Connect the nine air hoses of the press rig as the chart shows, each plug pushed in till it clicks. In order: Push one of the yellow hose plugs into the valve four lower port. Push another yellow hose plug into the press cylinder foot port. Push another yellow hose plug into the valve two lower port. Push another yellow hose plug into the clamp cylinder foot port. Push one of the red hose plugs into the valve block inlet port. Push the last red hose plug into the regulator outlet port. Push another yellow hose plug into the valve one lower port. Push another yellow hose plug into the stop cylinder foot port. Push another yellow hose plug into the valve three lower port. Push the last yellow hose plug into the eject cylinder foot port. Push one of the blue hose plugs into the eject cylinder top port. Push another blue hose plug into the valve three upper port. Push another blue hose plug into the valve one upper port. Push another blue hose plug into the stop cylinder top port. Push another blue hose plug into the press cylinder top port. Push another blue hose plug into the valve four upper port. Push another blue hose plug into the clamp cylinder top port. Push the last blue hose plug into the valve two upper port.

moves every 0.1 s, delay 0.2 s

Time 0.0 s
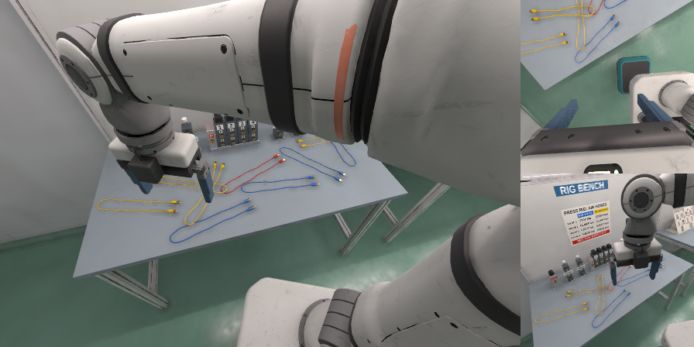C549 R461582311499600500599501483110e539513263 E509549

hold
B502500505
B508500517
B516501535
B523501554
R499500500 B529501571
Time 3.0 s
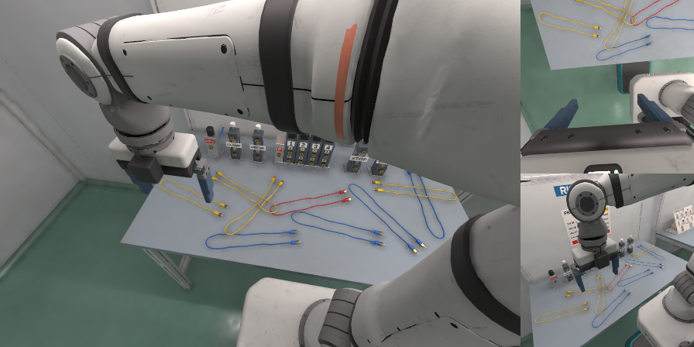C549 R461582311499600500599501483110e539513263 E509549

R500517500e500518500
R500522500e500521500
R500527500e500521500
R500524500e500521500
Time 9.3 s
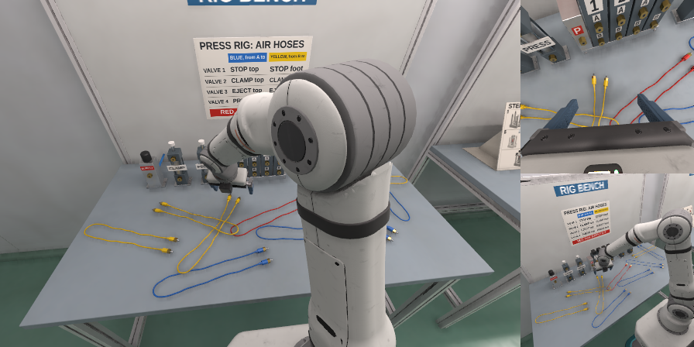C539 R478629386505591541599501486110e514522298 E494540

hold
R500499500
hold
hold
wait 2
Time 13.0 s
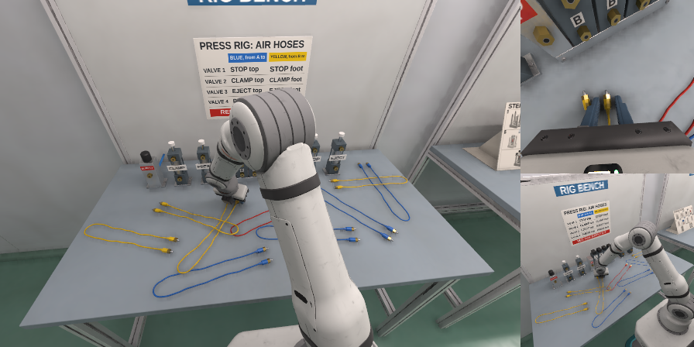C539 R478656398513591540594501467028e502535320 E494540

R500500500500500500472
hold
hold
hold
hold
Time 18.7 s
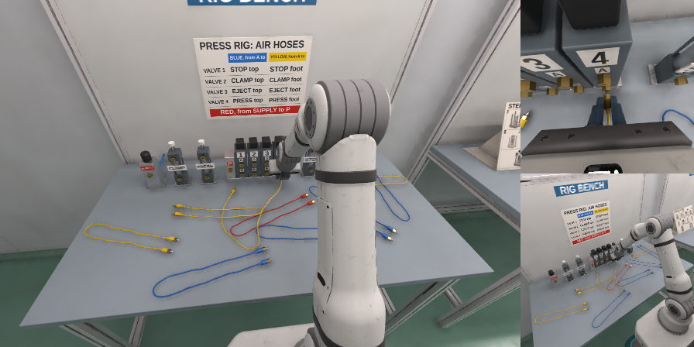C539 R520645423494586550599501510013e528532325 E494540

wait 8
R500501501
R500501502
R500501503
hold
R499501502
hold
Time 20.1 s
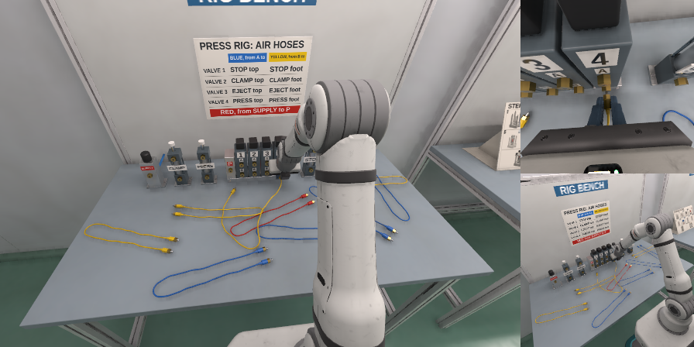C539 R520645424494586550599501510013e528533325 E494540

hold
hold
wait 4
R499500503
R499500504
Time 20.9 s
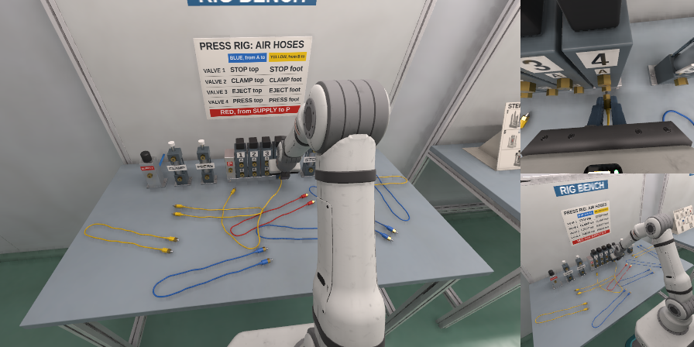C539 R520645424494586550599501510013e528533325 E494540

R499500504
R499500504
hold
R499500504
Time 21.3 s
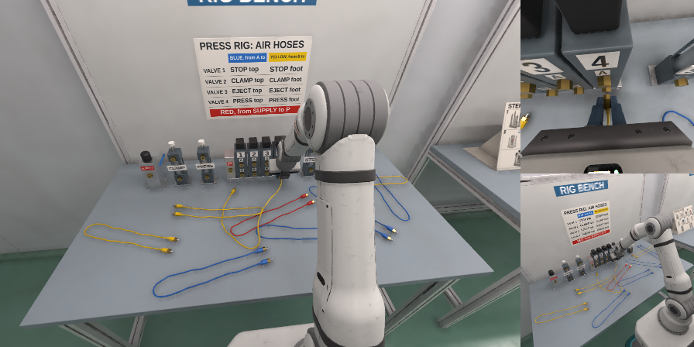C539 R520645424494587549599501510013e528533325 E494540

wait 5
R499500505
R499500507
R499500507
R499500507
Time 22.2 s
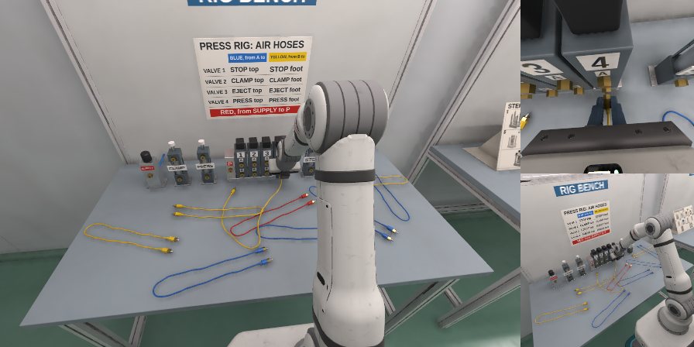C539 R520645425494587549599501510013e528533326 E494540

hold
hold
hold
hold
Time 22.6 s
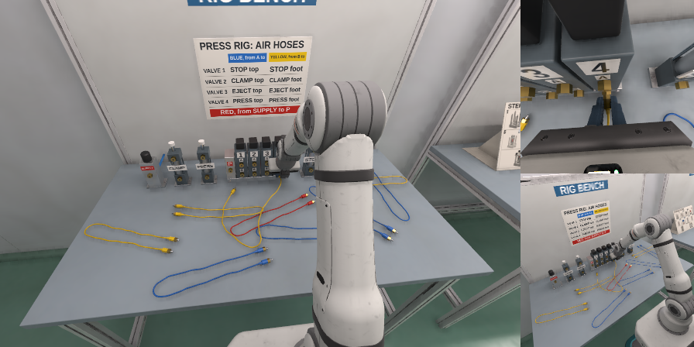C539 R520645426494587549599501510013e528533326 E494540

hold
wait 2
R499500505
R498499506
R498499507
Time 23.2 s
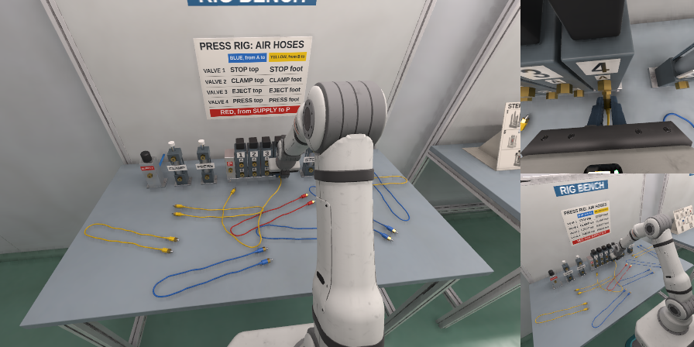C539 R520645426494587549599501510013e528533326 E494540

hold
R499499508
hold
hold
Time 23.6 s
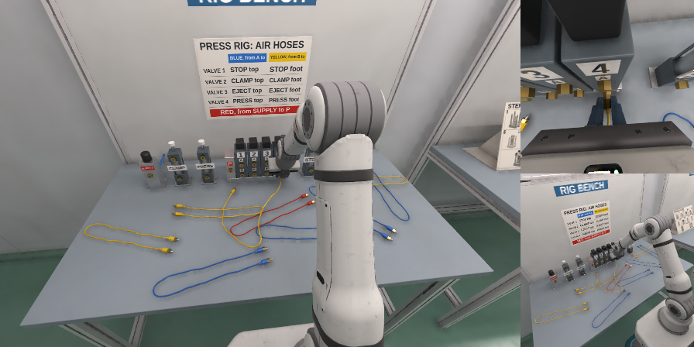C539 R520645426495587549599501510013e528534327 E494540

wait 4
R499499505
R499500502
R499499500
R499499497
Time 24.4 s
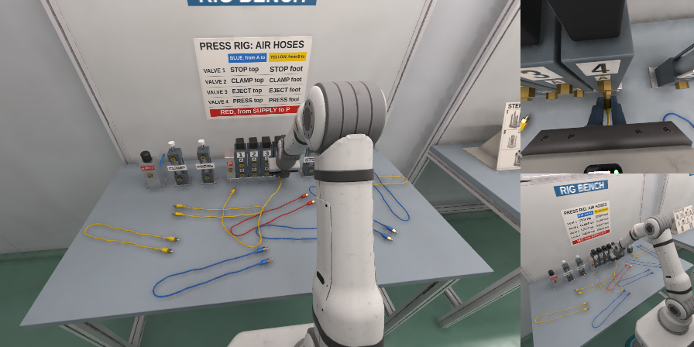C539 R520645425494587549599501510013e528533326 E494540

R500499495
R500499493
R500498492
hold
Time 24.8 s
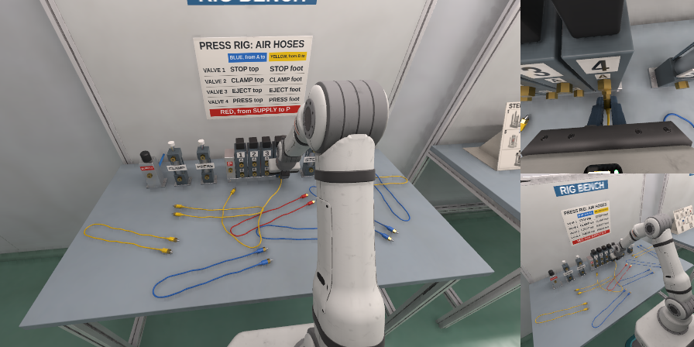C539 R520645424494586551599501510013e528533325 E494540

hold
hold
hold
hold
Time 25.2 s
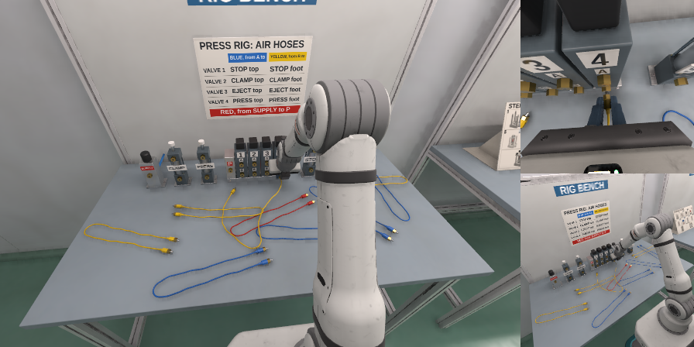C539 R520645423494586550599501510013e528532324 E494540

hold
hold
R500499498
R500499496
R500499495
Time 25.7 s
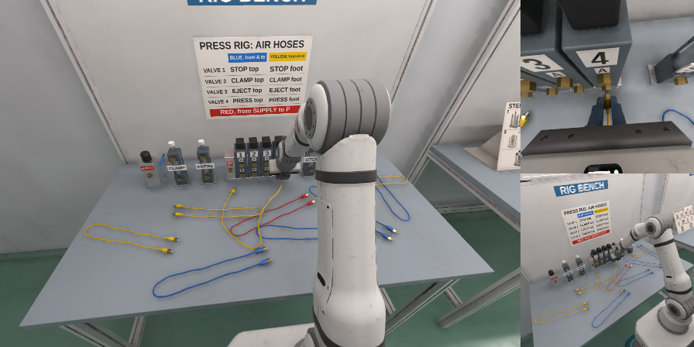C539 R520645423494586550599501510013e528532324 E494540

R500500495
R500500497
hold
hold
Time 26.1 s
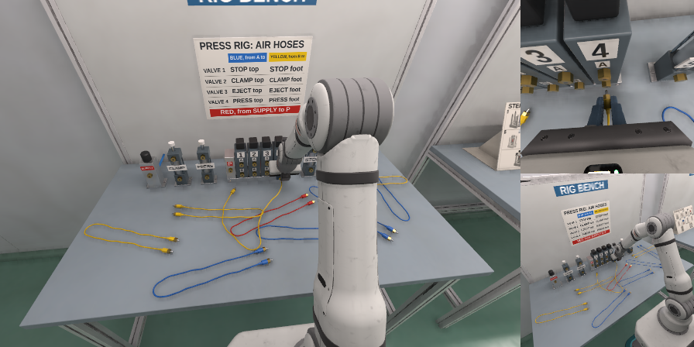C539 R520645421494586550599501510013e528532323 E494540

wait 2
R500500502
R500500504
R500499505
R501499504
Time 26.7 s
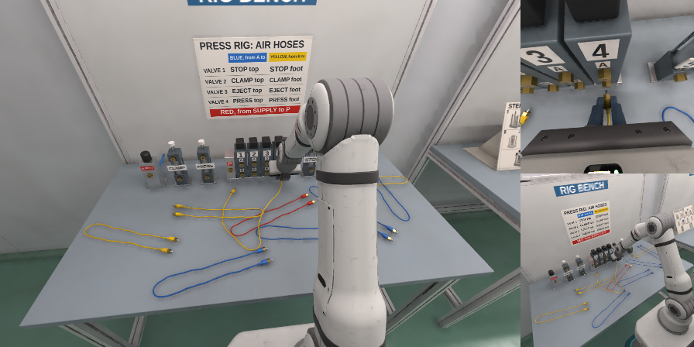C539 R520645422494586550599501510013e528532324 E494540

R500500504
R500500504
R499499505501500501500
R499500506
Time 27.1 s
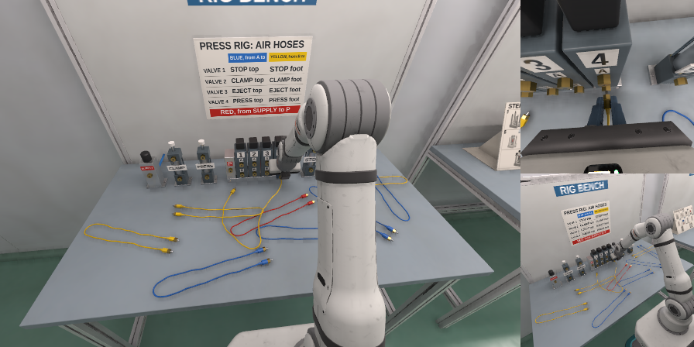C539 R520645424494587550599501510013e528533325 E494540

R499500507
R499500508
R499500509
R499500510
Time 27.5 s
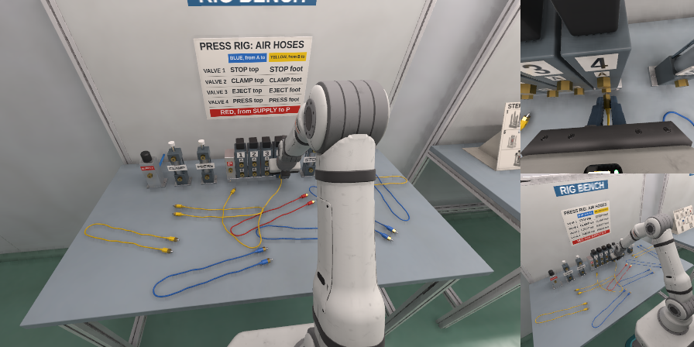C539 R520645425494587550599502510013e528533326 E494540

hold
hold
hold
hold
hold
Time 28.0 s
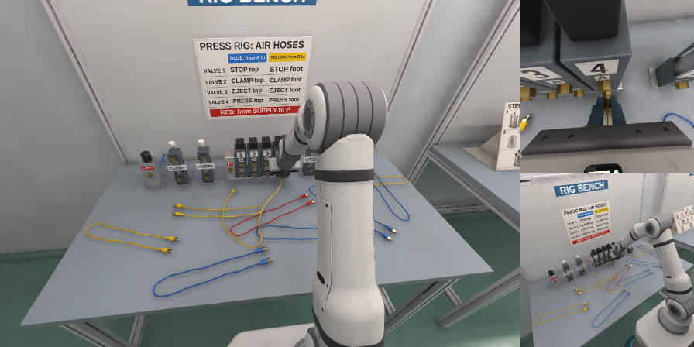C539 R520645426494587549599502510013e528534327 E494540

R499500506
R499500505
R500500503
R500499501
R500499500
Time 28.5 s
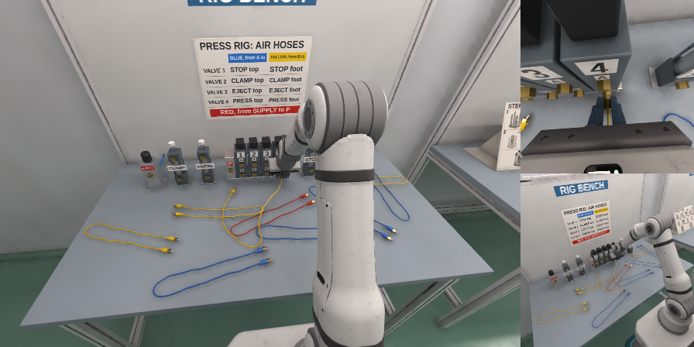C539 R520645426494586550599502510013e528533326 E494540

R500499498
hold
hold
hold
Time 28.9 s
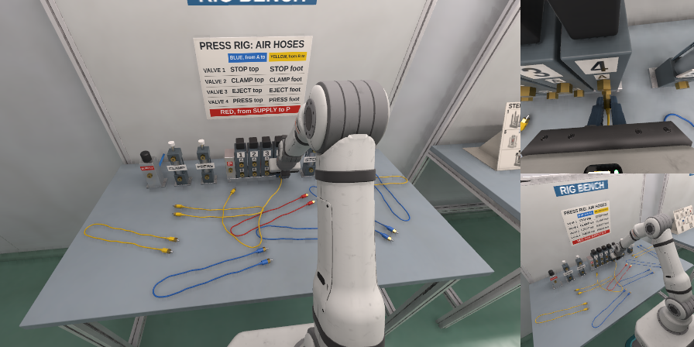C539 R520645425494586551599501510013e528533325 E494540

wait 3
R500499497
hold
R500499496
hold
hold
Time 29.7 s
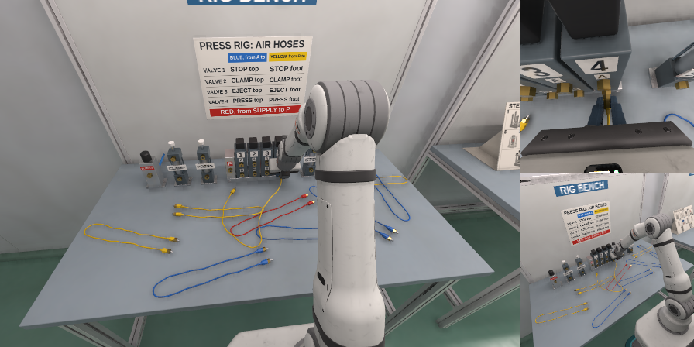C539 R520645425494586551599501510013e528533325 E494540

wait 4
R500499498
R500499499499500500516
R499499500
hold
hold
hold
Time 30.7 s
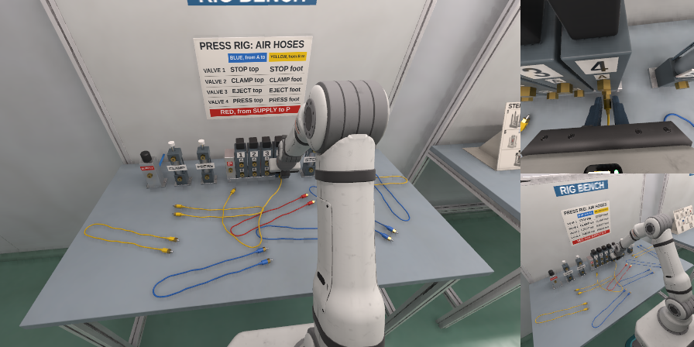C539 R520645425494586551599502510027e528533325 E494540

hold
R501493497
R501486492
R495482483500502500500
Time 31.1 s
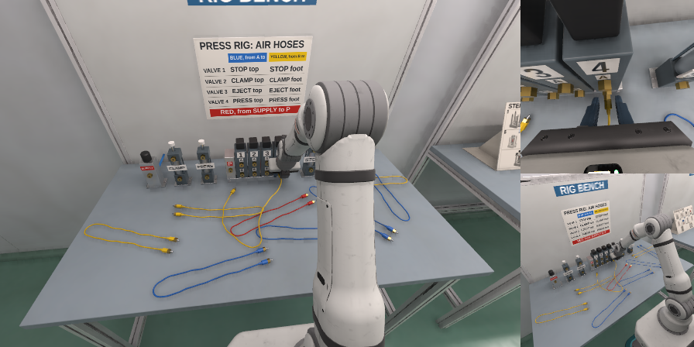C539 R520645425494586550599502510029e528533324 E494540

R486484477499504500500
R476489476497507499500
R468494479496509499500
R463497483497510500500
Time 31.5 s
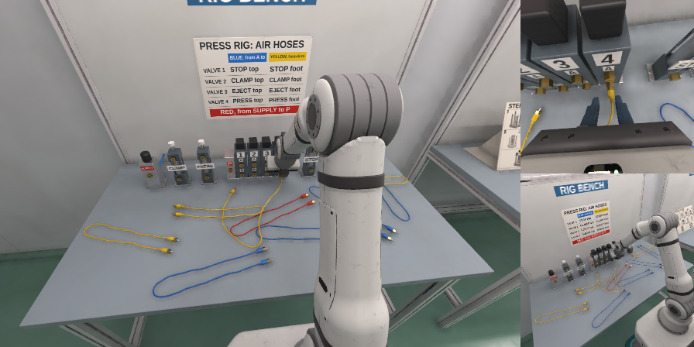C539 R516638418496587550600502506029e525528316 E494540

R461498486497511501500
R461501490497512501500
R461506494498513500500
R462510496498513500500
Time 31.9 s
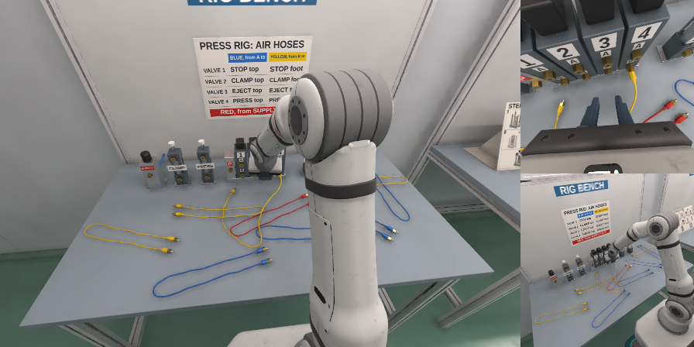C539 R500636410503589546600501490029e517527314 E494540

R463512496498513501500
R464514497499514501500
R465515499499513501500
R470515500499511501500
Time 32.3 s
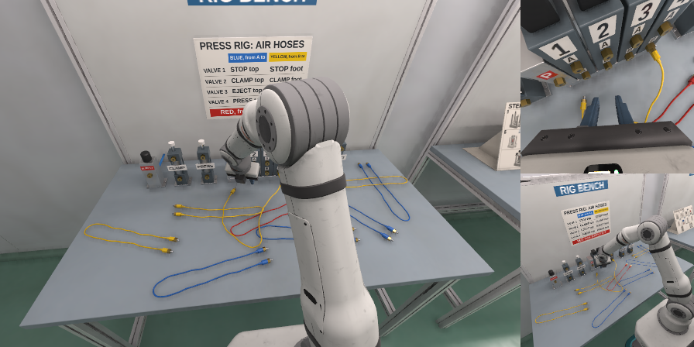C539 R484641408512590542596501471029e507532318 E494540

R477514501499509501500
R485510502500506500500
R490507502500504500500
hold
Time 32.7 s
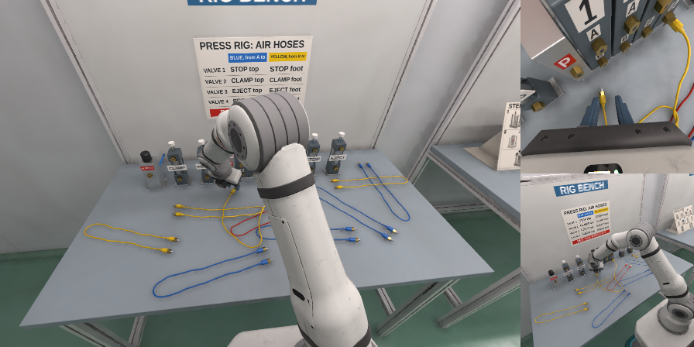C539 R472647408518591538590501456029e499538323 E494540

hold
hold
R500500500
hold
